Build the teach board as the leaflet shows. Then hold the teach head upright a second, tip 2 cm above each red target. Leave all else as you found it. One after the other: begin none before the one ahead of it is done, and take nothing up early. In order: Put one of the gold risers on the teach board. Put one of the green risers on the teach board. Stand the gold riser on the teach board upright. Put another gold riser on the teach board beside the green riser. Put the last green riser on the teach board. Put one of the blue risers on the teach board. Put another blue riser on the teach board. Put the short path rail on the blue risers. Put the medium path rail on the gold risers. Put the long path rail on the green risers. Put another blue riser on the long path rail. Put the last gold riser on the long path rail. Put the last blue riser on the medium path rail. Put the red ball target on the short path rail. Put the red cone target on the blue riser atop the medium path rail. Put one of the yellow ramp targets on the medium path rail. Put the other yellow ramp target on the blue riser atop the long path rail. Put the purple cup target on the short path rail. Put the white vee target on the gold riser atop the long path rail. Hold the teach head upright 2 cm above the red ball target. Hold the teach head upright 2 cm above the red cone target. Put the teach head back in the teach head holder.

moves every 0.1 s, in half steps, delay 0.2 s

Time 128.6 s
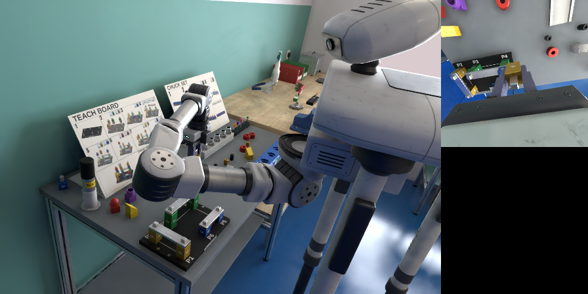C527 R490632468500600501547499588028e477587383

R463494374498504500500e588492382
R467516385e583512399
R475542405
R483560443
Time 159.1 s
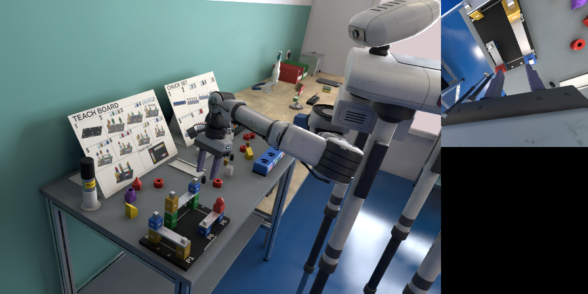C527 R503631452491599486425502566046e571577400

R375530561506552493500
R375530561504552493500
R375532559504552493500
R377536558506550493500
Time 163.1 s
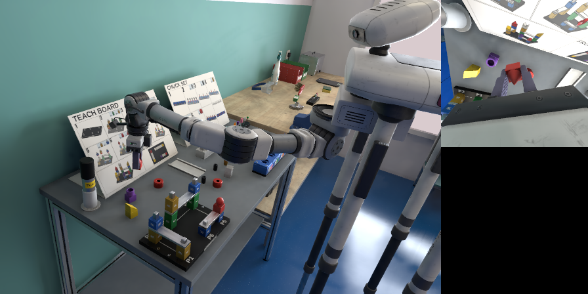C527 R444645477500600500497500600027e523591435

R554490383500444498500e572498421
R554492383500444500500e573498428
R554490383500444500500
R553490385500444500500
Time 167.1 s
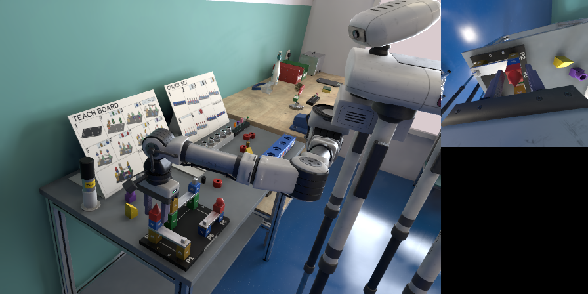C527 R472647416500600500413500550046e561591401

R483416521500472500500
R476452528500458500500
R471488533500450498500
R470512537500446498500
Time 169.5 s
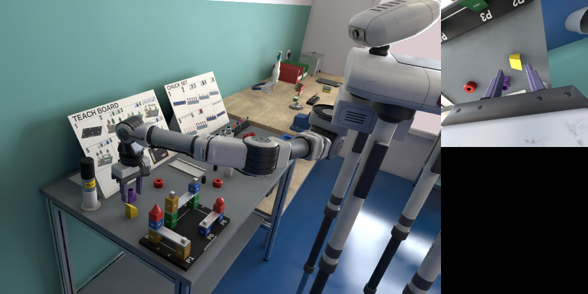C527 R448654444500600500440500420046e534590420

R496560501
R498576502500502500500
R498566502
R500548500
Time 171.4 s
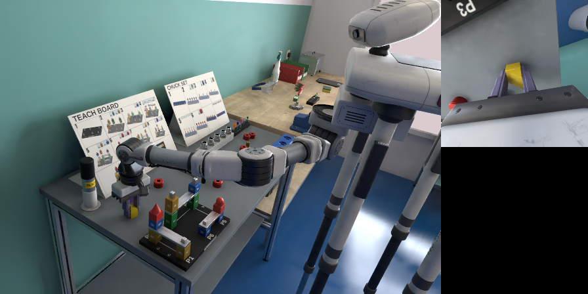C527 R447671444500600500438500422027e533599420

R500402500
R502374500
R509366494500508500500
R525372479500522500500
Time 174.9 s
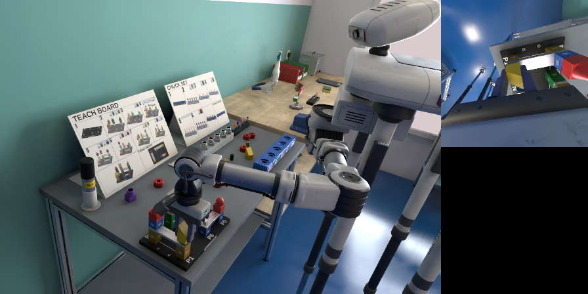C527 R494652404500600500413500550027e583595393

hold
R500506500500500500519
hold
hold
hold
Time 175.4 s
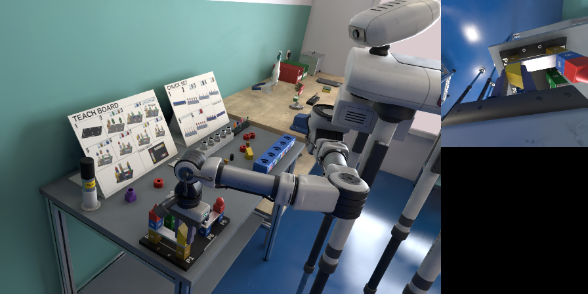C527 R494654404500600500413500550027e582595393

hold
hold
R500494500
R500462500
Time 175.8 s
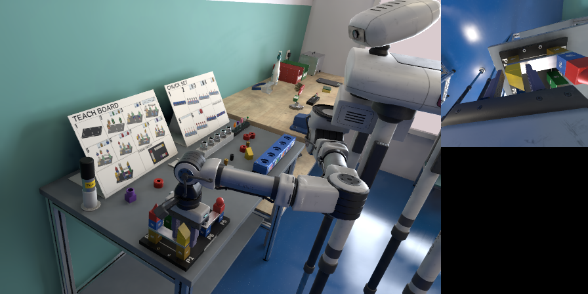C527 R494655404500600500413500550046e583596393

R500424500
R502390509500498500500
R505384524500496500500
R509420565500488500500
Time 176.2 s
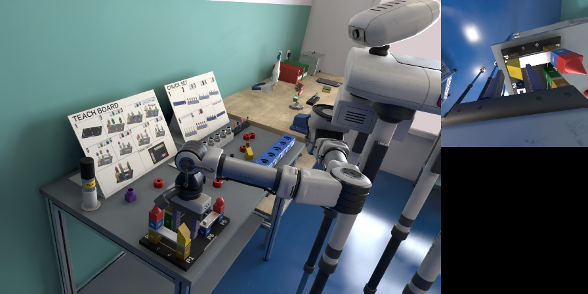C527 R494647404500600500413500550046e583592394

R514468607500480500500
R516502634500476500500
R518510637500476500500
R520514637502474498500
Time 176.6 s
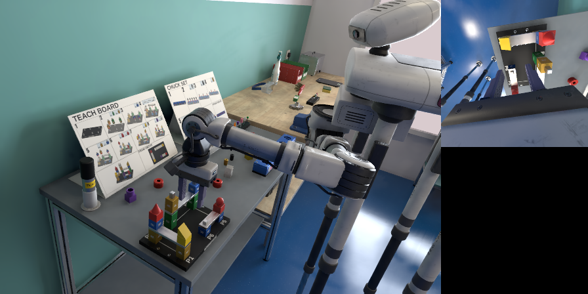C527 R496631420500600499409500541046e582583395

R518514639502474498500
R518514639502474500500
R518514639502476500500
R522514638502474500500
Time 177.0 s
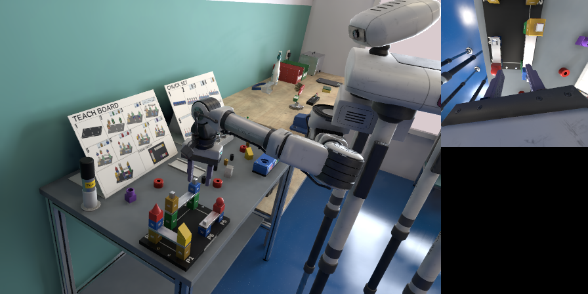C527 R499633444500600500403500526046e575579398

R522514638500474498500
R524514638500474500500
R528514637502476500500
R535514634502474500500e413506555
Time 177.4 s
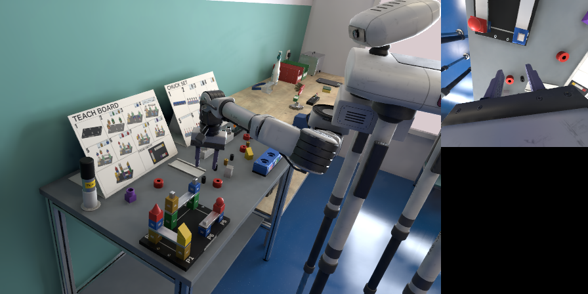C527 R503636475500600499400500506046e562575405

R537514633502474500500e407518564
R544514632502474500500e410506577
R548512629502474500500e418494589
R559512625502474500500e419510593
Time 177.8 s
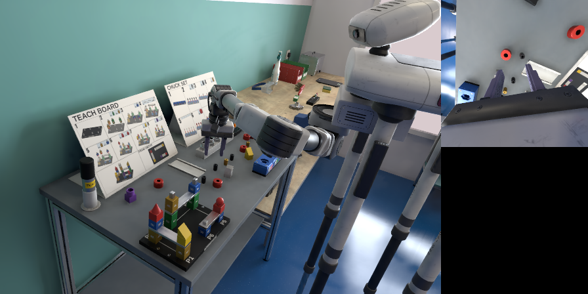C527 R510639502500600499401500488046e544574417

R566514620502474500500e424512598
R576514614502474500500
R585512608500476498500e446490611
R593512602500476498500e447514615
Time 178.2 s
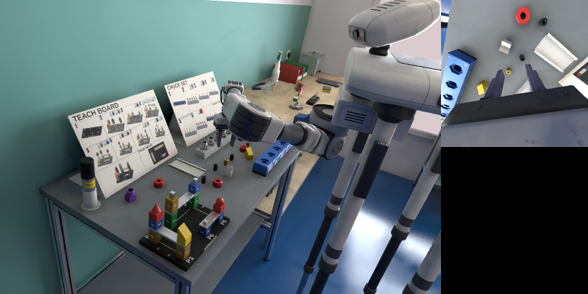C527 R522642527499600500404499470046e527574436

R596512596502476500500e454518619
R597520592502476500500
R590528587502478500500
R563544560500486500500
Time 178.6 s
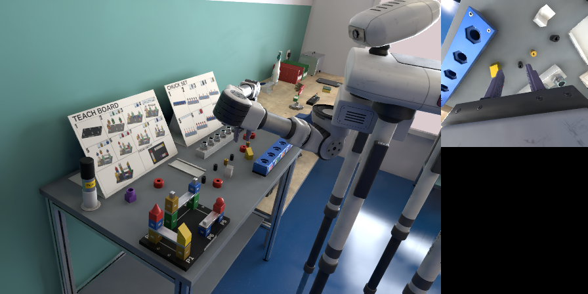C527 R538644546500600499410500457046e516575459

R531554529500492500500
R509540508
hold
R500502500
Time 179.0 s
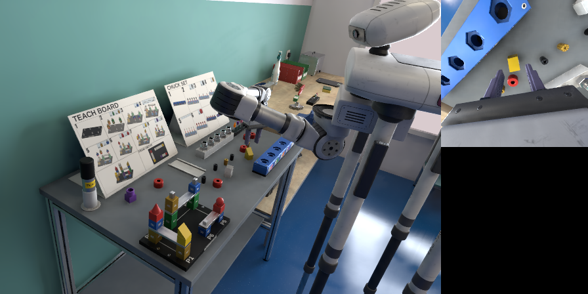C527 R551653558499600499415499447046e513575480

hold
hold
hold
hold
R499530504
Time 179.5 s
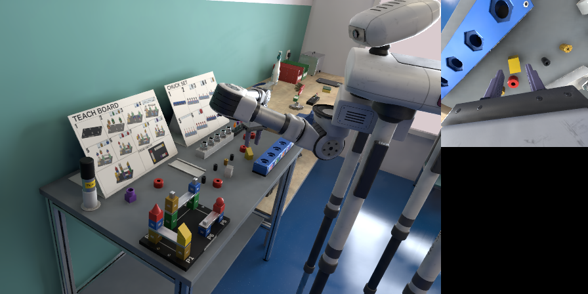C527 R552654558500600500415499447046e513576480

R497560505
R497574505
R499564504
R502548500
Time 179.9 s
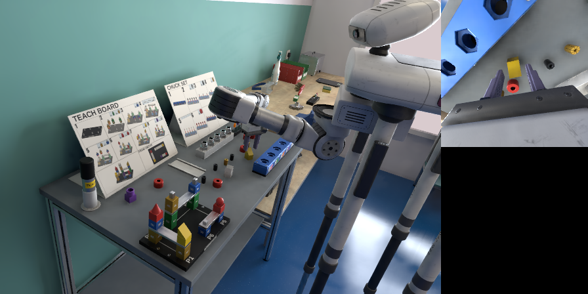C527 R551660559500600499415499447046e512579482

R500532498
R500516500
hold
hold
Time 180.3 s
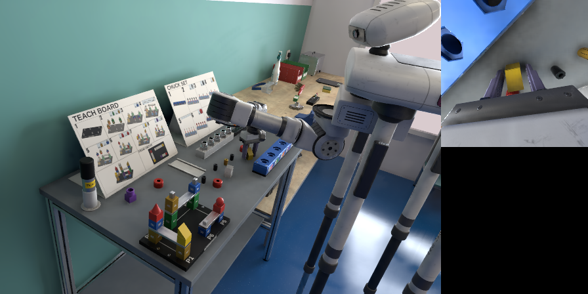C527 R551671559500600499415499447046e511584484

hold
R500500500500498498460
R500500500500498498460
R500500500500500500460
hold
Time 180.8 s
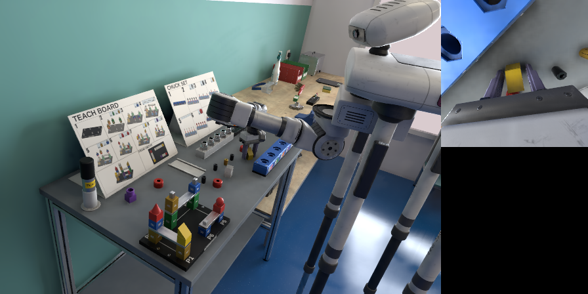C527 R551671559500600500416500446046e510585484

R500500500500500500461
hold
hold
hold
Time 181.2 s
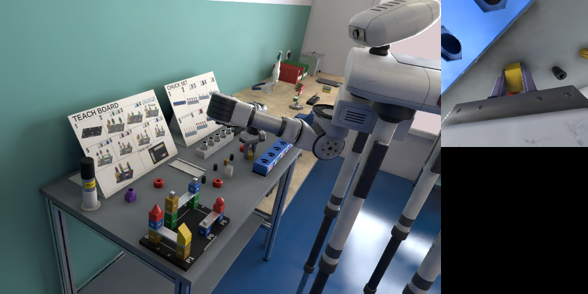C527 R551671559500600500416500446027e510585484

R500478500
R500440500
R500402498
R500376498
R481378484500506500500
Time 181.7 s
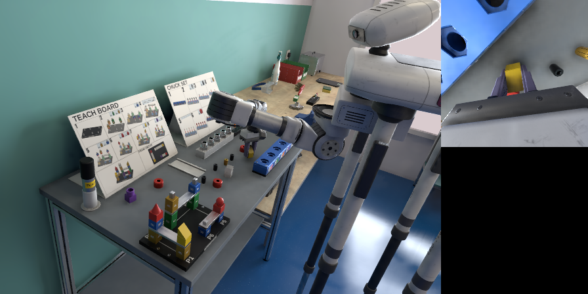C527 R551666560500600500416500446027e511582483

R448404458500518500500e514478417
R416440433500526500500
R397470417498532500500
R393484408498536500500
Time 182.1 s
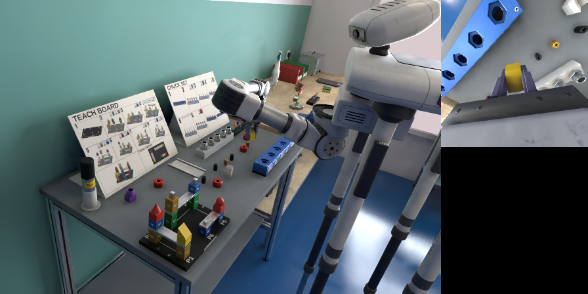C527 R547643556500600501413500451027e514573473

R396490400498536500500
R404490392500536500500
R416490384500538502500
R428488378500538502500
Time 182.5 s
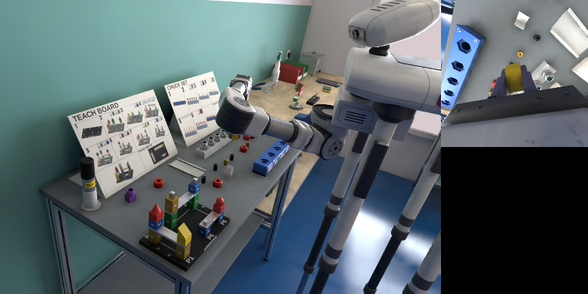C527 R527638538500600500404501473027e519578448

R437488372498538502500
R444490368498538500500
R453490365498538500500
R457490364498538500500
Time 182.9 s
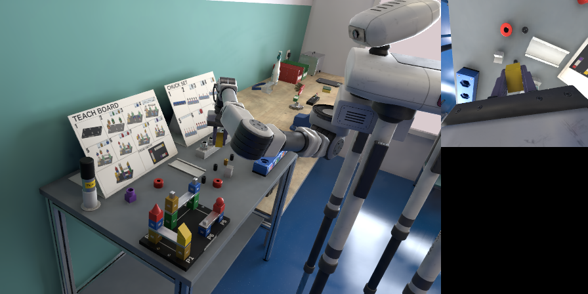C527 R512636514500600501400500499027e531584426

R462488363500538500500e584514430
R464490361500538500500e591492438
R464488361500538502500
R469496377498534502500
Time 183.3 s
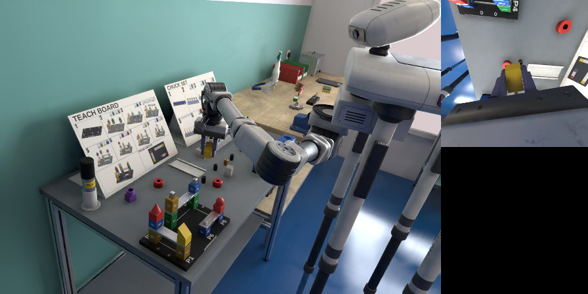C527 R503634486501600501403500525027e547589409

R475510405498526500500e544516475
R484516439498516500500e532492486
R492510472e519474496
Re508474502
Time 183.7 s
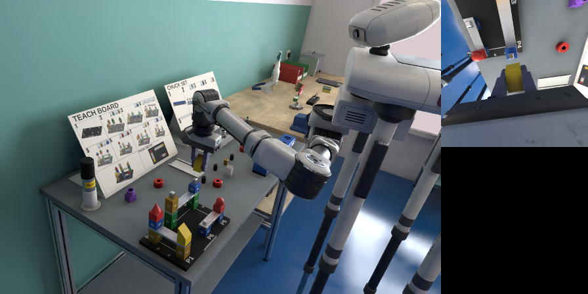C527 R497633462500600501412500547027e561590401

R500500500500502500500
R500500502
R500500502500500500500
hold
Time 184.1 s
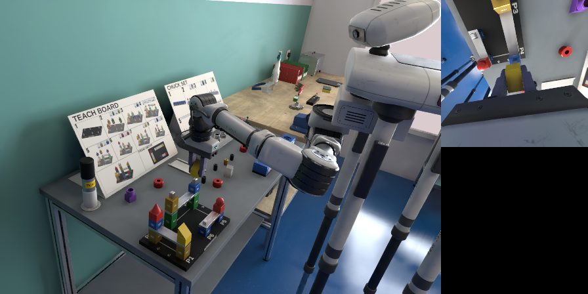C527 R496635458500600500413500549027e564586400

hold
hold
R500508500
R498514502
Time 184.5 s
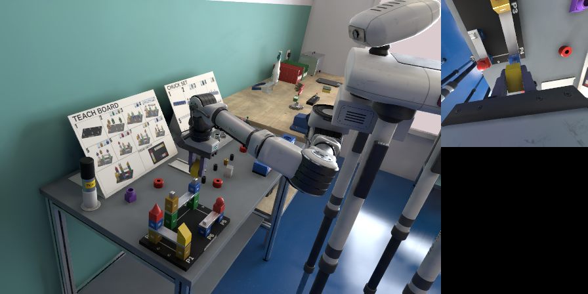C527 R496635458500600500413500550027e564586400

R498518502
R498516502
R500516500
R500518500
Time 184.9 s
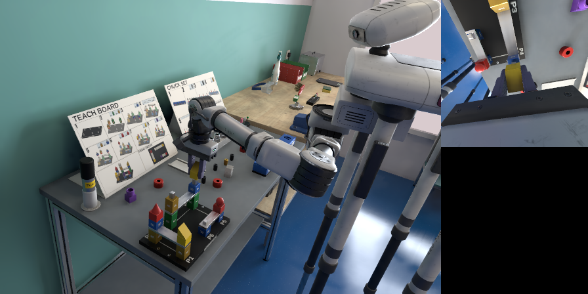C527 R495637458500600500413500550027e563587400

R500522500
R500524500
R500520500
R500514498
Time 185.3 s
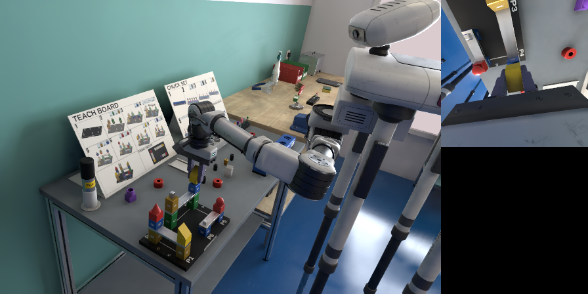C527 R495641458500600500413500550027e563589400

hold
hold
R500506500500500500519
hold
hold
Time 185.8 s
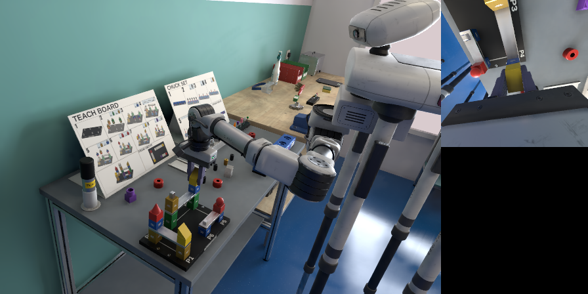C527 R495643458500600500413500550027e563590400

hold
hold
hold
R500482500
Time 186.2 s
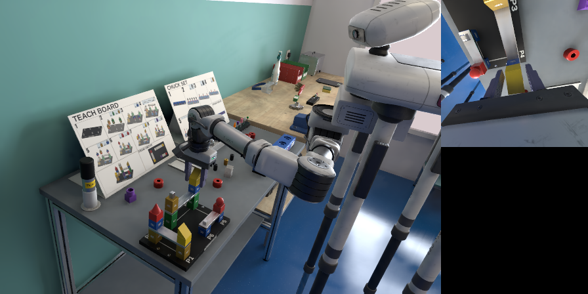C527 R495644458500600500413500550046e563591400

R500448500
R491414502500502500500
R471396504500504500500
R439424508500506500500
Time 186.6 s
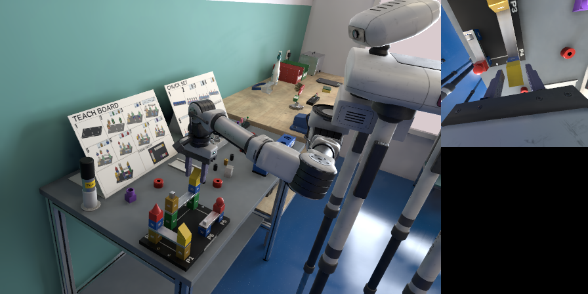C527 R495640458500600500413500550046e564589400

R406478511500508500500
R385528512500510500500
R377552513500512500500
R379558513500512500500
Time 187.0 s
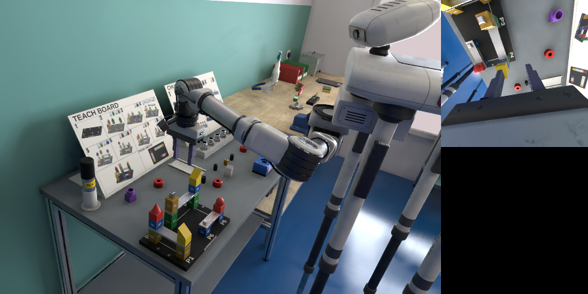C527 R481626460500600500416500554046e555582406

R379560513500512502500
R383566512500510502500
R389574511500510502500
R412578508500508502500
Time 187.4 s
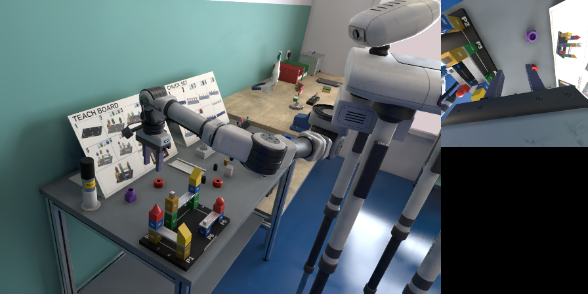C527 R457637462501600501420500561046e537587418

R444574504
R473556500
R490532498
hold
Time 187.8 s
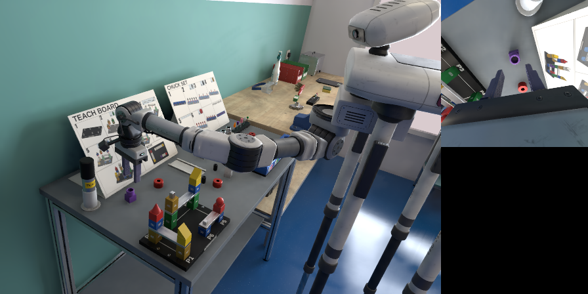C527 R442652463501600501423500564046e525595430

hold
hold
hold
R500532500
R502560498
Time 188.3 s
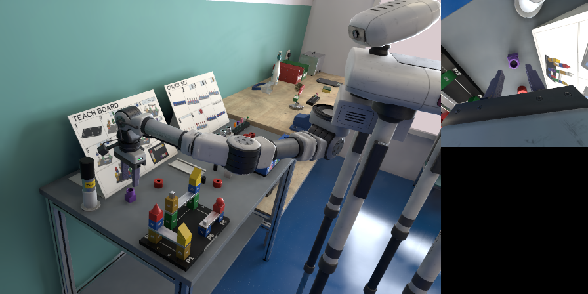C527 R441654463500600500423500564046e525597431

R502576498
R500564498
R500548500
R500532500
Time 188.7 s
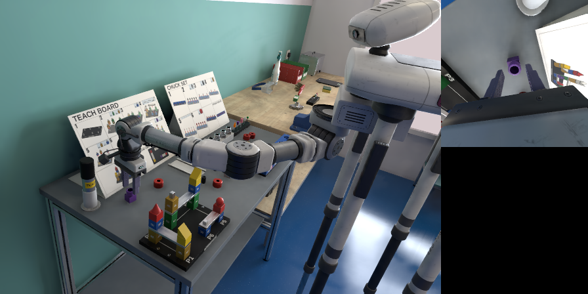C527 R441664463500600500423500564046e525602430

R500516500
R500506500
hold
R500500500
